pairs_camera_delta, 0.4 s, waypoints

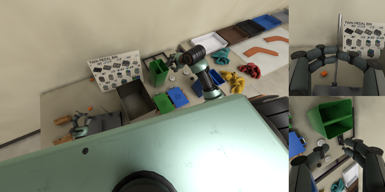R 189 -223 666, -15 -16 98, -22 -96 -19, 32, tips 0 -25 146, 12 24 147, -12 24 146. L -405 114 627, -22 -88 43, 98 -21 8, 0, tips 0 9 130, 12 -7 131, -12 -8 131. Base. Camera 833, 0 -42 -91

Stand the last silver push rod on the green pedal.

R: position x=+1 y=+2 z=+5 grip=+1 thumb thumb_x=+0 thumb_y=-1 thumb_z=+0 index index_x=+0 index_y=+0 index_z=+0 middle middle_x=+0 middle_y=+0 middle_z=+0 | L: position x=+0 y=+2 z=+4 rotation rx=+0.1 ry=-0.1 rz=+0.1 thumb thumb_x=+0 thumb_y=-4 thumb_z=-2 index index_x=+0 index_y=+4 index_z=-2 middle middle_x=+0 middle_y=+3 middle_z=-2 | base forward=+0 left=+0 turn_left=+0.0
